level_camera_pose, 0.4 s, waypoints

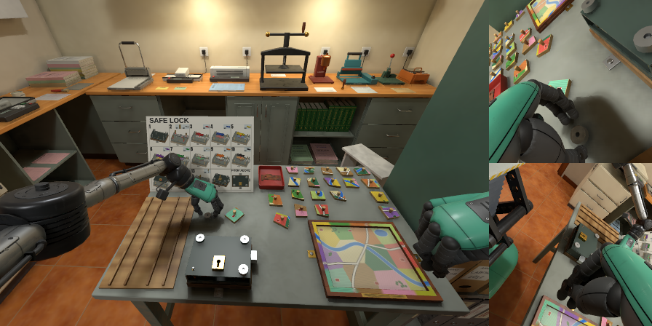R 288 314 155, 0 100 0, -100 0 8, 0, tips 15 61 117, 22 45 123, 5 40 120, -10 42 58, -21 41 53. L -133 572 473, 0 100 0, -100 0 10, 35, tips 15 -22 124, 24 -72 125, 6 -72 125, -10 -40 66, -22 -39 59. Base. Head 6 34. Camera 1396, 0 60 80, 100 1 0
R572578289500600500400500508000t500500500i500500500m500500500r500500500l500500500 L467643368500600500400500510035t500500500i500500500m500500500r500500500l500500500 B500500500 E500500

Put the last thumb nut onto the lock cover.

Rt502498501i499498499m500503502l499500500 L467644368500600500401500511034t501499500
